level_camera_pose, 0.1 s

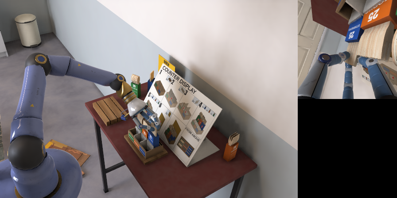R 24 862 909, 61 59 -53, 72 -14 68, 9, tips 0 -2 143, -1 17 145, -14 12 148. Base. Camera 1812, 0 61 79, 100 -1 0
R506716477561559447572486568009t500500500i500500500m500500500 B500500500

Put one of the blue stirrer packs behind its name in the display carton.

R506716477562556444572489568013t500519487i515493502m504489498
